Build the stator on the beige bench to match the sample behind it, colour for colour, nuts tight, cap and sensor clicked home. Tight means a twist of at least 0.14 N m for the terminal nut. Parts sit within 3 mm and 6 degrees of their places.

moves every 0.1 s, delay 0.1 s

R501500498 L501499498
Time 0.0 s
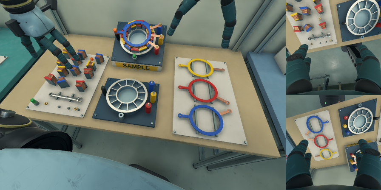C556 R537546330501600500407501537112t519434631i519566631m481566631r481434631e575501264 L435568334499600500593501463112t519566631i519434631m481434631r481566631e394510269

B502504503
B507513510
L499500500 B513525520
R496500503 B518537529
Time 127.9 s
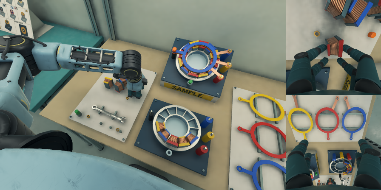C556 R616578285500600501463501407112t519434631i519566631m481566631r481434631e626534211 L497629344507597523524476594034t519527631i519476631m481481631r481516631e419558321

Lm500505500r500495500
Lm500505500r500495500
Lm500505500r500495500
Lm500505500r500495500
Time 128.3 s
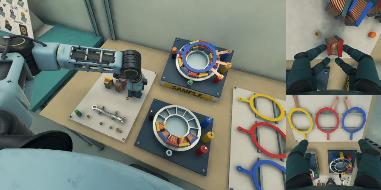C556 R616578285500600501463501407112t519434631i519566631m481566631r481434631e626534211 L497629344507597523524476594034t519527631i519476631m481486631r481510631e419558321

Lm500505500r500495500
Lm500505500r500495500
Lm500505500
Lm500505500
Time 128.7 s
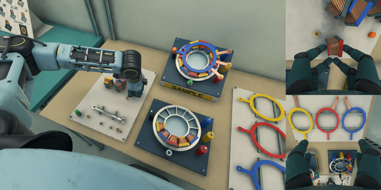C556 R616578285500600501463501407112t519434631i519566631m481566631r481434631e626534211 L497629344507597523524476594034t519527631i519476631m481491631r481506631e419558321

Lt500494499i500510497m500508496r500492496
Lt500484495i500525490m500522487r500478486
L500498499t500499500i500502500m500503499r500498499
L500495499t500490497i500516495m500517492r500484492
L500491500t500481494i500529487m500529482r500472482
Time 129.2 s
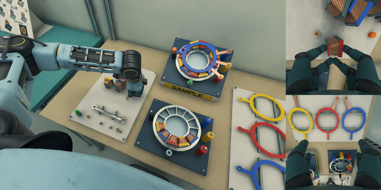C556 R616578285500600501463501407112t519434631i519566631m481566631r481434631e626534211 L497629344507597522524477594031t519525631i519478631m481493631r481505631e419558321

L500488500t500474489i500538478m500536472r500464472
L499485499t500476490m500535473r500465473
L499483499t500476490i500539478m500536473r500464473
L498483499
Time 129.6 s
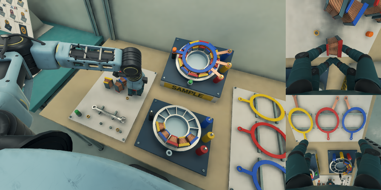C556 R616578285500600501463501407112t519434631i519566631m481566631r481434631e626534210 L497625344507597523524476594027t519522630i519479631m481495631r481504631e419557321

L499486499
L499490499
hold
hold
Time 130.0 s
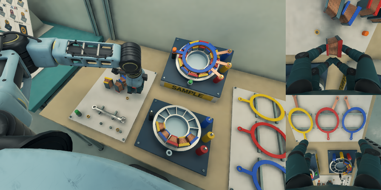C556 R616578285500600501463501407112t519434631i519566631m481566631r481434631e626534210 L497621345507597523524476594027t519522630i519479631m481494631r481504631e418556321

hold
L499498499
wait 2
L500493499
L500486499
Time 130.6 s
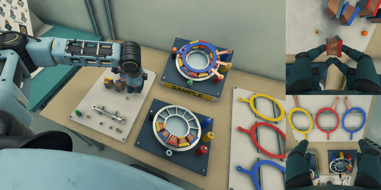C556 R616578285500600501463501407112t519434631i519566631m481566631r481434631e626534210 L497621345507597523524477594027t519522630i519479631m481494631r481504631e418556321

L500477498
L500471497
L505466491500497501500
L511465484500493501500
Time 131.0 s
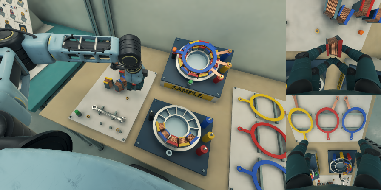C556 R616578285500600501463501407112t519434631i519566631m481566631r481434631e626534210 L497613344507597523523476594027t519522630i519479631m481494631r481504631e418553321

L515469480499488501500
L516476479499484500500e523489511
L515485480499480500500
L514493481499477500500
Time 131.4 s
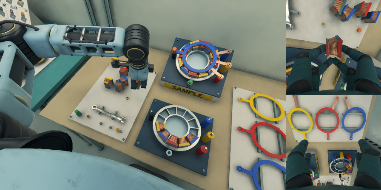C556 R616577285500600501463501407112t519434631i519566631m481566631r481434631e626534211 L502605338503597522509477597027t519522630i519479631m481494631r481504631e424549324

L513497482498475500500
L513499482498475500500
L513499482498475500500
L513499482498475500500
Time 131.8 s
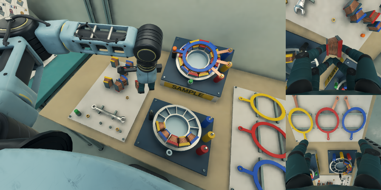C556 R616576285500600501463501407112t519434631i519566631m481566631r481434631e626534211 L505604333498598521486479597027t519522630i519479631m481494631r481504631e430549326

L513499482498475499500
L513499483498475499500
L513499483499475499500
L513499482499475499500
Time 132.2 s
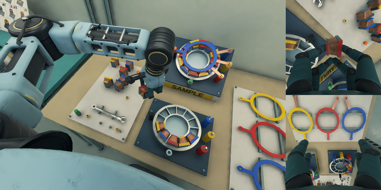C556 R616577285500600501463501407112t519434631i519566631m481566631r481434631e626534211 L510604327493598517457481588027t519522630i519479631m481494631r481504631e439550328

L512499482499475499500
L512499482498475499500
L512498482498475499500
L512498483498475498500
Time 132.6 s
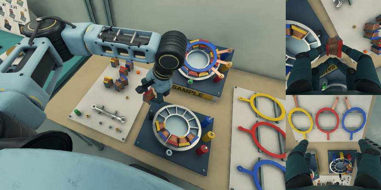C556 R616577285500600501463501407112t519434631i519566631m481566631r481434631e626534211 L514604322489599513435483574027t519522630i519479631m481494631r481504631e445551329

L512498483499475498500
L512499483499475498500
L512500483499475499500e516501500
L512501482499477499500
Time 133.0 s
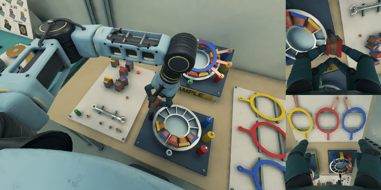C556 R616577285500600501463501407112t519434631i519566631m481566631r481434631e626534211 L518604318488599510419485556027t519522630i519479631m481494631r481504631e450552329

L512505483499482499500
L511510484500487499500
L508517489
L505522493
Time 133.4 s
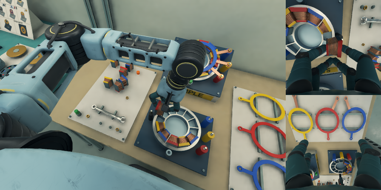C556 R616577285500600501463501407112t519434631i519566631m481566631r481434631e626534211 L522607312487599507409486539027t519522630i519479631m481494631r481504631e456554328

L501524497
L499524499t500478491i500539477r500465472
L498521499
L498516500
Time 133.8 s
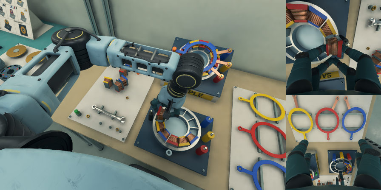C556 R615577285500600501463501407112t519434631i519566631m481566631r481434631e626534211 L523615312488599507408486538027t519522630i519479631m481494631r481504631e456558328

hold
hold
L499500499
hold
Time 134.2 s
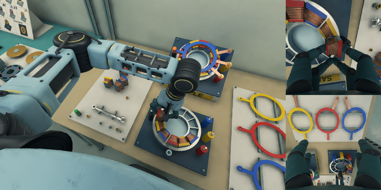C556 R616577285500600501463501407112t519434631i519566631m481566631r481434631e626534211 L523618312488599507408486538027t519522630i519479631m481494631r481504631e456559328

hold
L500500498499499499500
L500502497
L500503497
L499504498
L498504499
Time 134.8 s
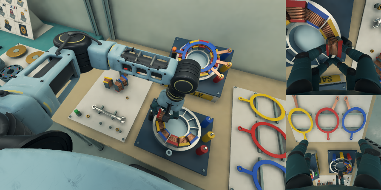C556 R616577285500600501463501407112t519434631i519566631m481566631r481434631e626534211 L523619311488599506408487537027t519522630i519479631m481494631r481504631e456560327

L498504500
hold
hold
hold
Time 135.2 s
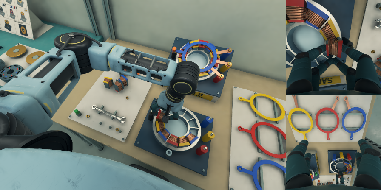C556 R615577285500600501463501407112t519434631i519566631m481566631r481434631e626534211 L523620311488599506408487537027t519522630i519479631m481494631r481504631e456561327

hold
L499501499
L499503499
L499507499
L499508499501501500500
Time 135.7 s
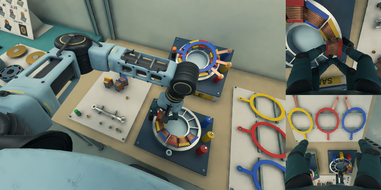C556 R615577285500600501463501407112t519434631i519566631m481566631r481434631e626534211 L523621311488599506408487537027t519522630i519479631m481494631r481504631e456561327

L499508499
L499506499
hold
hold
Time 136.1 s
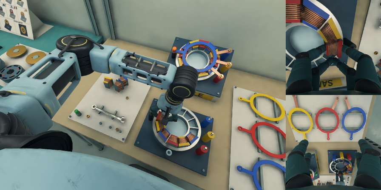C556 R615577285500600501463501407112t519434631i519566631m481566631r481434631e626534211 L523624311488599507408487538027t519522630i519479631m481494631r481504631e456562327

L498500500
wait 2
L498501500t500488497i500522491m500520489r500480489
Lt500501500i500501500m500501500r500501500
Lt500502500i500498500m500498500r500502500
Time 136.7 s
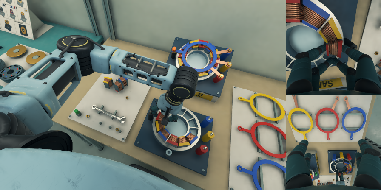C556 R615577285500600501463501407112t519434631i519566631m481566631r481434631e626534211 L523624311488599507408486538028t519523630i519478631m481494631r481505631e456562327

Lt500504500i500496500m500496500r500504500
L497500500t500510500i500491499m500486499r500513499
Lt500512501m500481500r500520500
Lt500514501i500497500r500518500
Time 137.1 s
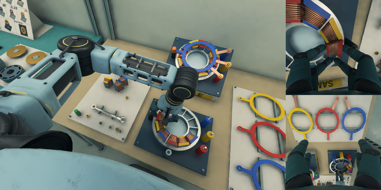C556 R615577286500600501463501407112t519434631i519566631m481566631r481434631e625534211 L523624311488599507408486537039t519526630i519471631m481483631r481515631e456562327

Lt500514501i500501500m500490500
Lt500514500
Lt500515500
Lt500515500
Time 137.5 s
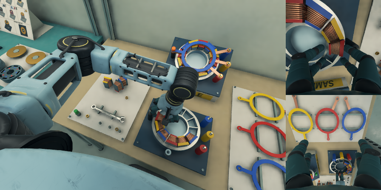C556 R615577286500600501463501407112t519434631i519566631m481566631r481434631e625534211 L523624311488599507408486537042t519530631i519472631m481473631r481527631e456563328

Lt500515500
Lt500515500
Lt500516500
hold
Lt500517499
hold
L493499502t500517499
L493497502t500517499
L493494502t500518499
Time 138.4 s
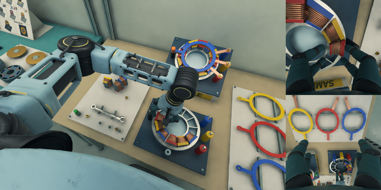C556 R615577286500600501463501407112t519434631i519566631m481566631r481434631e624534212 L523624311488599507408486537045t519533631i519472631m481473631r481527631e455562328

L493492503
L494490503
L494489503t500518499
L494489503
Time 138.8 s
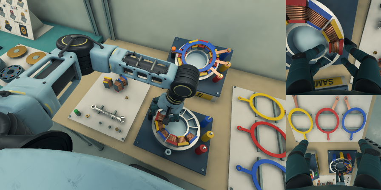C556 R615577286500600501463501407112t519434631i519566631m481566631r481434631e625534212 L523621311488599507408486537048t519536631i519472631m481473631r481527631e456561328

L494489502
L495490502
L495491501t499515500
hold
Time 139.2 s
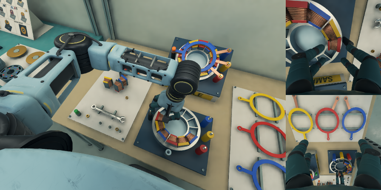C556 R615577286500600501463501407112t519434631i519566631m481566631r481434631e625534211 L523618311489599507408487537048t519536631i519472631m481473631r481527631e455560328

Lt499514500
Lt500513500
Lt500512500
Lt500511500
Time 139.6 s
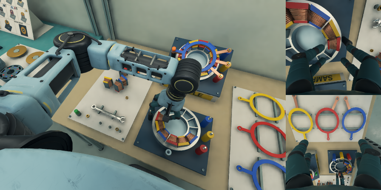C556 R615577286500600501463501407112t519434631i519566631m481566631r481434631e625534211 L523617311488599507408487537049t519537631i519472631m481473631r481527631e456560328

hold
Lt500510500
hold
Lt500509500
hold
Lt500508500
hold
Lt500508500
Lt500507500
hold
hold
Lt500506501
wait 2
Lt499506500
hold
Lt499505500
Lt500505500
R498499500
hold
Lt500505500
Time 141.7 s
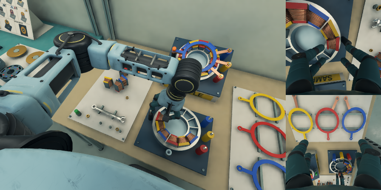C556 R615577286500600501463501407112t519434631i519566631m481566631r481434631e626534211 L523617311488599507408486537047t519535631i519472631m481473631r481527631e456560328

hold
hold
Lt500504500
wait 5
Lt500504500
hold
Lt499503500
hold
hold
L498494501
L498487502500500500500t500503501
L494479507500497499500e494488502
L490473513499493498500t501500500e486486503
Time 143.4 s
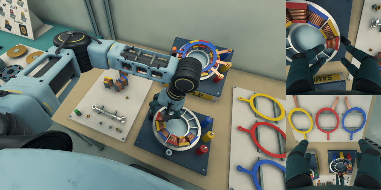C556 R615577286500600501463501407112t519434631i519566631m481566631r481434631e626534211 L523616311488599507408486537048t518536631i519472631m481473631r481527631e456559328

L484473519499488497500t500494500e477486503
L479476524499485497500t500490500
L476484528499481496500t500491500
L473491531499479496500
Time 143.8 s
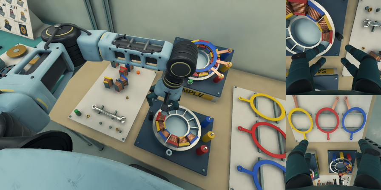C556 R615577285500600501463501407112t519434631i519566631m481566631r481434631e626534211 L519607318490599504404490526043t518531632i519472631m481473631r481527631e447554329

L472497533499477495500
L471499534500477495500
L472500535500476495500
L472499534500477495500
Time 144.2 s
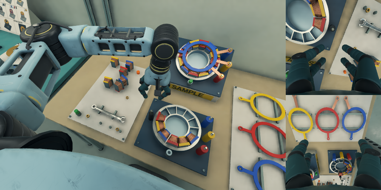C556 R616577285500600501463501407112t519434631i519566631m481566631r481434631e626534211 L512606326494600501400494505039t518527631i519472631m481473631r481527631e439554328

L472500534501476496500
L471500532501477496500
L472500532502476495500
L472500531502477495500
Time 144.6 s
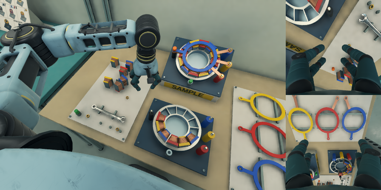C556 R616577285500600501463501407112t519434631i519566631m481566631r481434631e626534211 L504606337499600501402499480039t518527631i519472631m481473631r481527631e429555325

L472500531502477495500
L473500532502477496500
L473499533502476496500e481496491
L473499533503476496500
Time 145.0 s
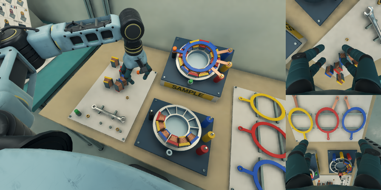C556 R616577285500600501463501407112t519434631i519566631m481566631r481434631e626534211 L496606347504600503410505456039t518527631i519472631m481473631r481527631e421555322

L472499533503476496500
L471499532504477496500
L471499533504477496500
L472499533505477496500
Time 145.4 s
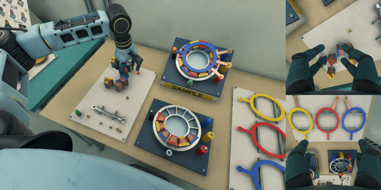C556 R616577285500600501463501407112t519434631i519566631m481566631r481434631e626534211 L486606359508599508427511433039t518527631i519472631m481473631r481527631e414555319

L472499533505476497500
L473499532505477497500
L477505528504481498500
L481513522503486498500
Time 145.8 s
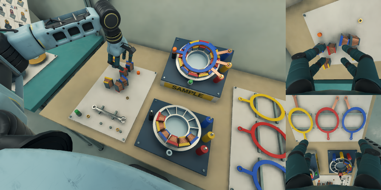C556 R616577285500600501463501407112t519434631i519566631m481566631r481434631e626534211 L478606370508599514446517417039t518527631i519472631m481473631r481527631e411555317

L486521517502490499500
L488525513502492499500
L490523510502494500500
L492518508
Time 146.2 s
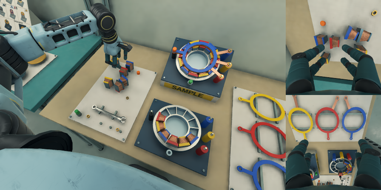C556 R616577285500600501463501407112t519434631i519566631m481566631r481434631e626534211 L474613376508598517457519412039t518527631i519472631m481473631r481527631e411557316

L495511505501498500500
hold
hold
L499500499
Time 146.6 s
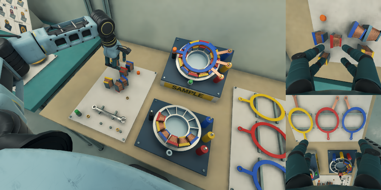C556 R616577285500600501463501407112t519434631i519566631m481566631r481434631e626534211 L472616378508598518459519411039t518527631i519472631m481473631r481527631e411558316

hold
hold
L500504498
L500510498500499500500
L500516498
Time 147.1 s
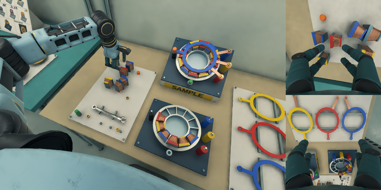C556 R616577285500600501463501407112t519434631i519566631m481566631r481434631e626534211 L472617378508598518459520411039t518527631i519472631m481473631r481527631e411558316

L499520498
L499522498e502503501
L499522498
L500518499
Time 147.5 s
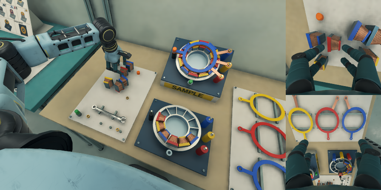C556 R616577285500600501463501407112t519434631i519566631m481566631r481434631e626534211 L472624378507598518460519411039t518527631i519472631m481473631r481527631e412559316

L500514499
hold
hold
hold
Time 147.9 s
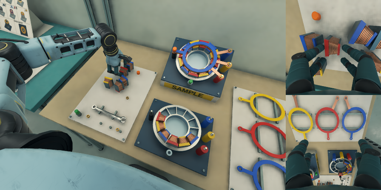C556 R616577285500600501463501407112t519434631i519566631m481566631r481434631e626534211 L472628378507598518460519411039t518527631i519472631m481473631r481527631e412560316

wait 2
Lt500494500i500505500m500505500r500495500
hold
Lt500494500m500506500r500494500
Lt500494500i500499500m500506500r500494500
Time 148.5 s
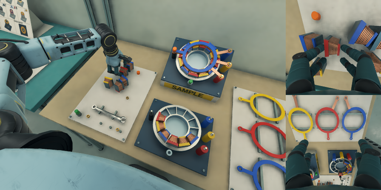C556 R616577285500600501463501407112t519434631i519566631m481566631r481434631e626534211 L472628378507598518460520411032t518523632i519475631m481477631r481523631e412560316

Lt500499500i500499500m500506500r500495500
L500500499t500500499m500506500r500494500
Lm500506500r500494500
Lm500506500r500494500
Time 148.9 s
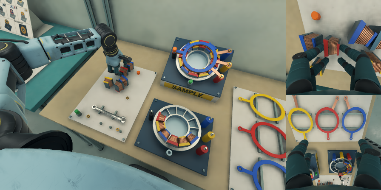C556 R616577285500600501463501407112t519434631i519566631m481566631r481434631e626534211 L472628378507598518460520411033t518522631i519473631m481483631r481517631e412560316

Lm500506500r500494500
Lm500506500r500494500
Lm500506500r500494500
Lm500506500r500494500
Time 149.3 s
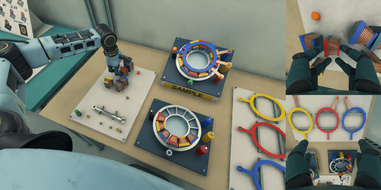C556 R616577285500600501463501407112t519434631i519566631m481566631r481434631e626534211 L472628378507598518460520411033t518522631i519473631m481489631r481511631e412560316

Lm500505500r500494500
Lt500490497i500516496m500514493r500486493
Lt500480493i500531488m500526483r500474483
Lt500474488i500540480m500535473r500466473
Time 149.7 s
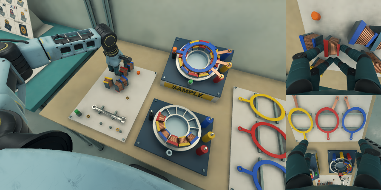C556 R616577285500600501463501407112t519434631i519566631m481566631r481434631e626534211 L472628378507598518460520411029t518520630i519475631m481494631r481506631e412560316

hold
Lt500475488r500467474
Li500539479
Lt500476489
hold
hold
L500498499
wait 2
L500496499
L500493499
L500489499
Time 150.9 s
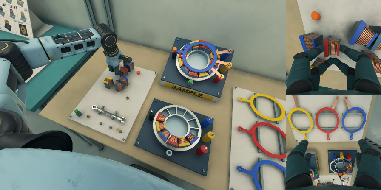C556 R616577285500600501463501407112t519434631i519566631m481566631r481434631e626534210 L472628378507598518460519411027t518519630i519476631m481495630r481505630e412560316

L500485499
L500483499
L500482499
L500484499
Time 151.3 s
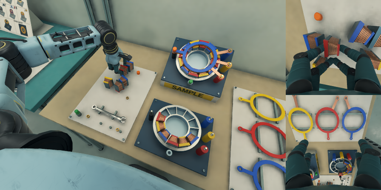C556 R616577285500600501463501407112t519434631i519566631m481566631r481434631e626534210 L472624378507598518460519411027t518519630i519476631m481495630r481505630e412559316

L500487499
L499491498
hold
hold
